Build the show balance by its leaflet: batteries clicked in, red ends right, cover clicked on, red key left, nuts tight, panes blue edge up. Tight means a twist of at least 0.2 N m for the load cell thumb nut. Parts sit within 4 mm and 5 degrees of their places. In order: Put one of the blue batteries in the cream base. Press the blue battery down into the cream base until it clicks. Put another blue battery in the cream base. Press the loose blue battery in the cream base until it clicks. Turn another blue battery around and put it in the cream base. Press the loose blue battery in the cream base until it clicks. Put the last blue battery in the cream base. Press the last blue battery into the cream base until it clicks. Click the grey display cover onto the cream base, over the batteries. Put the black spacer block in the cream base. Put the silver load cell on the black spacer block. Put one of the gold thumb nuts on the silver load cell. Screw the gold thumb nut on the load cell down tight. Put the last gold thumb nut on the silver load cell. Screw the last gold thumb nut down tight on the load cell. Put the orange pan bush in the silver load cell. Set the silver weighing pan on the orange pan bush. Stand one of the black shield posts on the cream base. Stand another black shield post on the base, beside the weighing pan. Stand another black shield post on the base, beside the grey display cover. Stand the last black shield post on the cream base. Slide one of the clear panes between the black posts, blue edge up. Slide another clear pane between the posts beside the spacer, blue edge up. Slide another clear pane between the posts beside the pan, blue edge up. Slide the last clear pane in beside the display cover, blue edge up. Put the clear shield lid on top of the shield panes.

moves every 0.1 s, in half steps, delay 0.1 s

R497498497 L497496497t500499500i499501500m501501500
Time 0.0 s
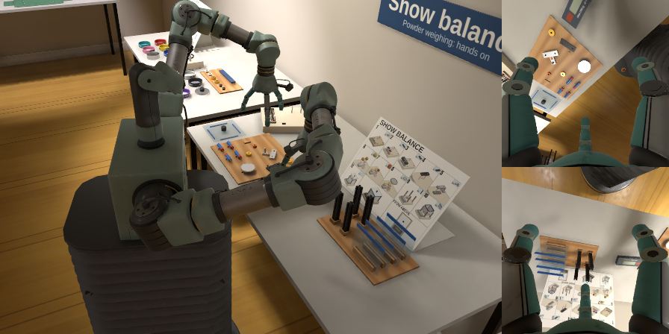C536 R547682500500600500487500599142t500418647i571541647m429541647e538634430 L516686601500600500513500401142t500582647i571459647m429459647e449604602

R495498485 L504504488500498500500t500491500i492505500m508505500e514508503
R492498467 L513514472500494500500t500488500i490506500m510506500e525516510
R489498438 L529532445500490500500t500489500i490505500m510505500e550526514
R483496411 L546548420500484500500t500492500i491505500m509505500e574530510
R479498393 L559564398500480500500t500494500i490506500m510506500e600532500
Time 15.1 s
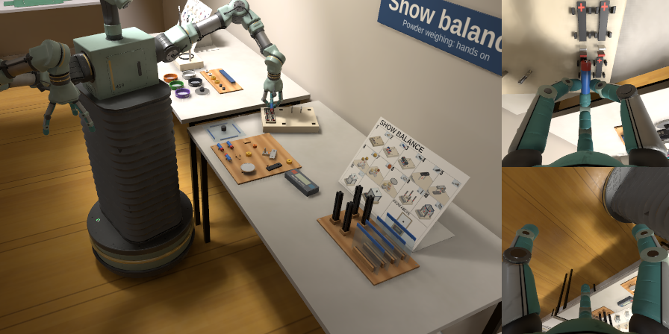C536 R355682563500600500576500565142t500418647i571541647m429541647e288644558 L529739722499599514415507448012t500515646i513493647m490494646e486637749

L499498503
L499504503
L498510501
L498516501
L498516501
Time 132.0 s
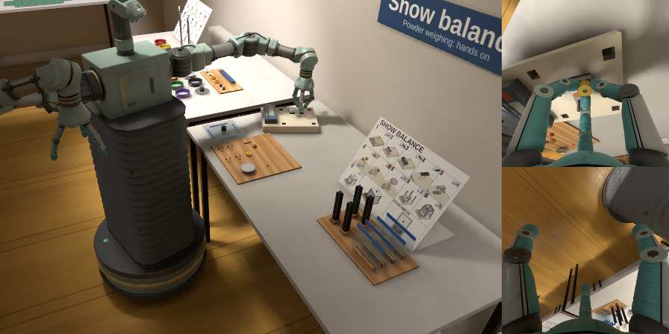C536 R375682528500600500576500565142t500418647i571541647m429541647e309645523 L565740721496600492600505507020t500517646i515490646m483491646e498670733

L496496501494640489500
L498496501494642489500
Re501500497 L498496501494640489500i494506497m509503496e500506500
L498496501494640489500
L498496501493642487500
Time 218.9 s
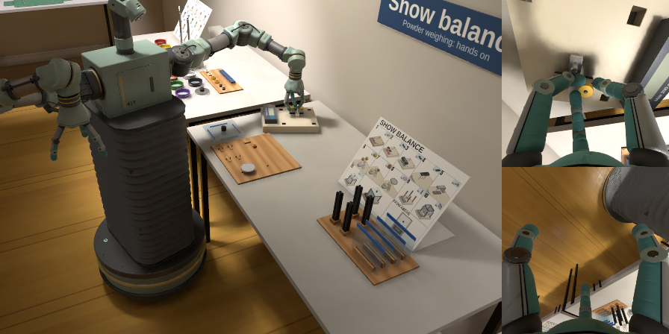C536 R375682527500600500576500565142t500418647i571541647m429541647e308644523 L554741720500600499429499430022t500521646i519503642m503484636e490660741

L496484501488410491500m495501503
L496490501492392494500m498501501
L497498499497382503500
L499504498501392510500m502501499
L501506497505412513500m503502498
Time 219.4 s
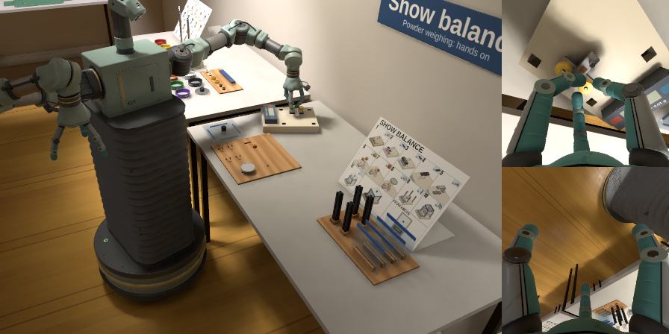C536 R375682528500600500576500565142t500418647i571541647m429541647e308644523 L554740720505600497491497400022t500521646i518503642m498484640e488660743

L499506498504440511500t500496501i496488505m482506508
Lm482506508
L497502497501488502500t500496500i496491503
Lt500500499i495499500
Lt500491496i491505495m493510503
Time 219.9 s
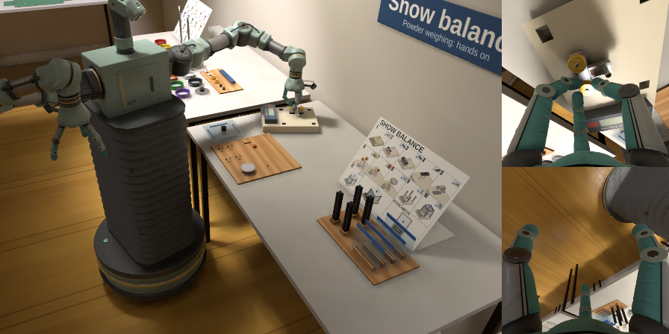C536 R375682528500600500576500565142t500418647i571541647m429541647e308644523 L555740721500600500525500403018t500520647i514492647m498485640e490661741

Lt500483492i483510489m501515498
Lt500477489i478513484m508519493
Lm508519492
Lt500479489
hold
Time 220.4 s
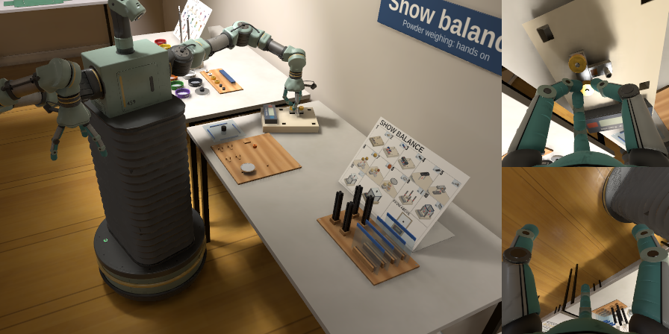C536 R375682528500600500576500565142t500418647i571541647m429541647e308644523 L555740721500600500526500403014t500517646i511493645m501486639e491661741

L492504494498510501500m505517494
L492506494498526501500e502506499
L492506494498548501500e504506499
L492506494499570503500e500508500
L492504496499578503500
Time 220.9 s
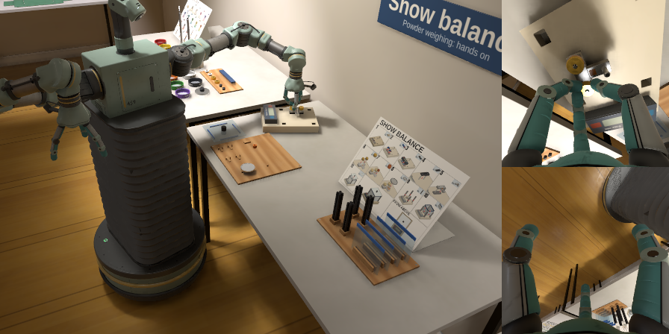C536 R375682528500600500576500565142t500418647i571541647m429541647e308644523 L555740721500600500510500400014t500518646i511492645m501486639e490661741

L492504496499568503500
L490504497501548502500i483515487m504517494
hold
L489506498
L489506498499506503500i485515488m506517493
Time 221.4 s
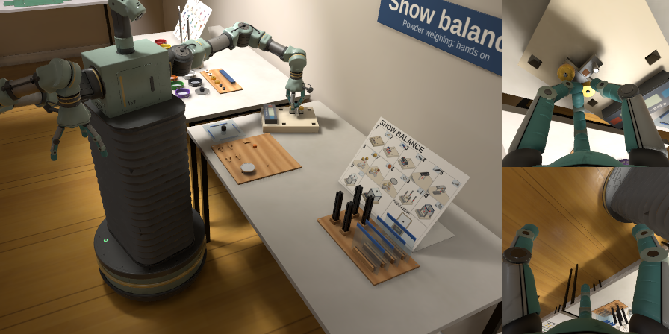C536 R375682527500600500576500565142t500418647i571541647m429541647e308644523 L556740720500600500474500404012t500517646i508492644m501487639e491661741

hold
hold
Lt500484492i488511491m507510495
Lt500494498i496504498m502505499
Lt500501500i501500500m499500500
Lt500502500i501500500m498499501
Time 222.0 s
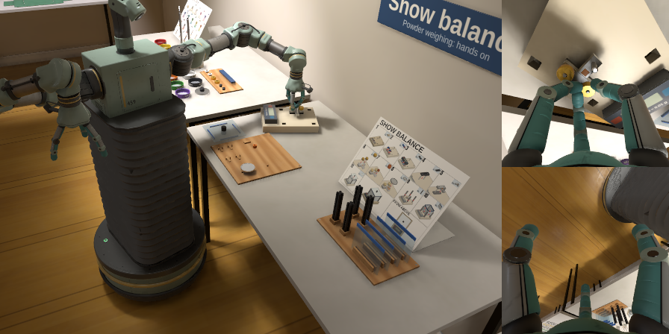C536 R375682527500600500576500565142t500418647i571541647m429541647e308644523 L555740720500600500473500404014t500518647i510491645m501486639e491661741

Lt500504500i501499499m496499501
Lt500503500i501499499m494499502
L494502500t500503500m493499503
Lt500501499m492499503
L494500500499500498500m491500504
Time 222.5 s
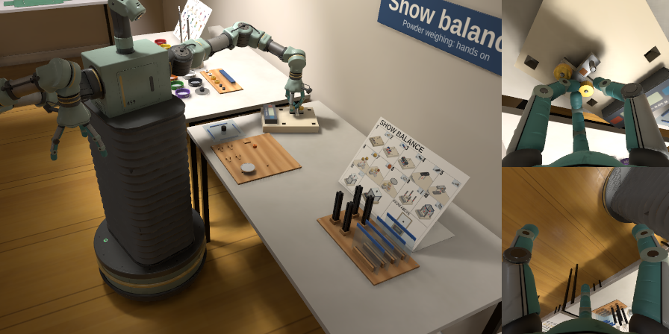C536 R375682528500600500576500565142t500418647i571541647m429541647e308644523 L555741720500600500472500404021t500523647i514490645m501484637e491661741

L494494500496486495500m491500504
L492488503492468490500i499500499m492501504
L492488503491444493500t500500501
L494492502495428498500m495502503
L497500499500432506500m502501499
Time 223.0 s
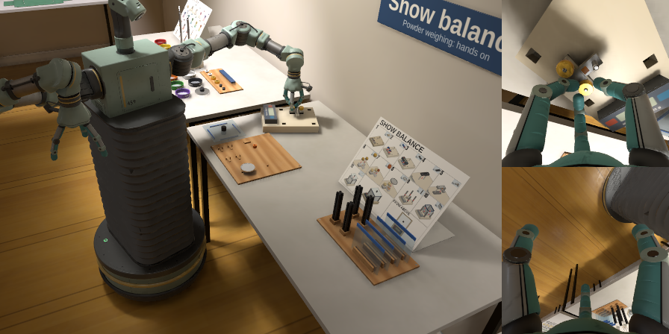C536 R375682528500600500576500565142t500418647i571541647m429541647e308644523 L554740720504600497494497400023t500522646i515489645m492484641e488660743

L499506498506446511500t500496500i504500502m490506505
L499506498505468509500t500495500m497509505
Lt500495500i504499502m488503505
Lt500495500
Lt500496498i495503498m506504497
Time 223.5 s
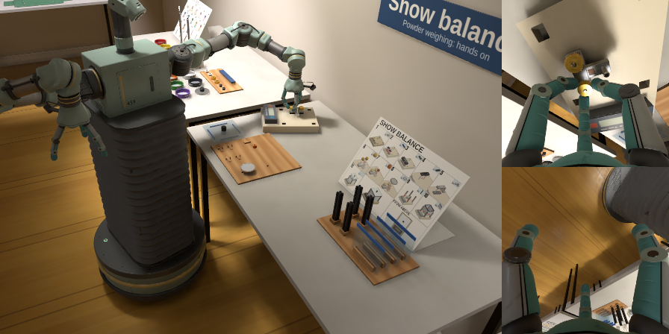C536 R375682527500600500576500565142t500418647i571541647m429541647e308644523 L554741720499600500524500403024t500518647i518489646m483489647e490661741

Lt500490494i487508493m516510492
Lt500483490i478513487m524514486
Lt500486493i483510491m517510490
Lt500487494i485508492m517509491
L496496501
L496498501
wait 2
L498498501500522500500
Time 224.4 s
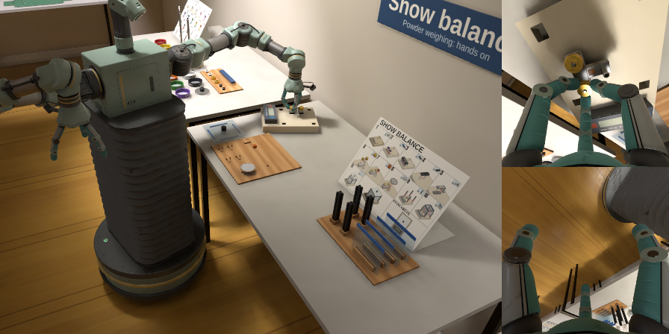C536 R375682527500600500576500565142t500418647i571541647m429541647e308644523 L554741720500600500524500403018t500516646i516492645m485492646e490661741

L498498501500544500500t500486493i483509491m517510490
L498498501500558500500t500484492i481510489m520511488
L496498501500558500500t500482490i480513487m523511486e500504500
L496498501500542500500t500481490i481515487m526509485
hold
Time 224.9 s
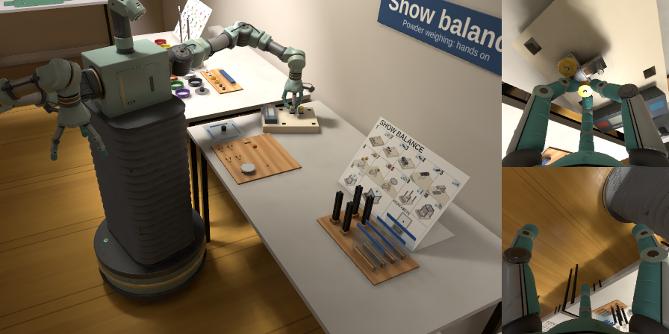C536 R375682527500600500576500565142t500418647i571541647m429541647e308644523 L554741720500600500493500400018t500516646i513489645m483496646e490661741

Li484517488m528506485
hold
Li484519487m528505485
hold
L498498501500510500500i484520487m528504485
L498498501500524500500
